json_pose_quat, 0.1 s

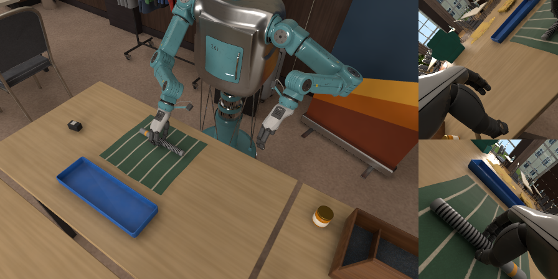R 596 -4 860, 7 0 -100, 100 2 7, 24, tips 15 26 125, 21 65 126, 4 65 126. L 452 386 994, 1 0 -100, -100 10 -1, 70, tips 15 -4 125, 21 -89 125, 4 -90 125. Base. Camera 1121 553 1691, -58 -35 -74, -56 83 4
{"right": {"position": [0.596, -0.004, 0.860], "rotation": [0.023, 0.701, 0.713, 0.023], "gripper": 0.024, "thumb": [0.015, 0.026, 0.125], "index": [0.021, 0.065, 0.126], "middle": [0.004, 0.065, 0.126]}, "left": {"position": [0.452, 0.386, 0.994], "rotation": [0.004, -0.672, 0.740, -0.001], "gripper": 0.070, "thumb": [0.015, -0.004, 0.125], "index": [0.021, -0.089, 0.125], "middle": [0.004, -0.090, 0.125]}, "base": [0.000, 0.000, 0.000]}

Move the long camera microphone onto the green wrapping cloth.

{"right": {"position": [0.589, -0.012, 0.885], "rotation": [0.021, 0.696, 0.717, 0.023], "gripper": 0.035, "thumb": [0.015, 0.019, 0.124], "index": [0.021, 0.073, 0.125], "middle": [0.004, 0.073, 0.126]}, "left": {"position": [0.465, 0.345, 0.962], "rotation": [0.004, -0.662, 0.750, -0.001], "gripper": 0.062, "thumb": [0.015, -0.007, 0.125], "index": [0.021, -0.084, 0.125], "middle": [0.004, -0.085, 0.125]}}
